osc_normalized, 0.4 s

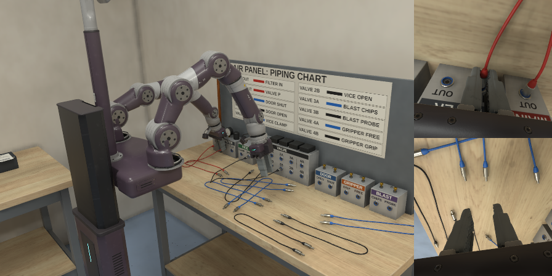R 432 -332 144, 6 -24 -97, 98 20 1, 32. L 649 180 48, 28 0 -96, 1 100 0, 12. Base. Camera -624 -1283 802, 59 73 -34, 76 -64 -6

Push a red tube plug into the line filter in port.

[0.000, 0.000, 0.000, 0.000, 0.000, 0.000, 0.32, 0.039, -0.001, -0.001, -0.001, -0.004, -0.002, 0.99, -0.002, 0.000, 0.000]
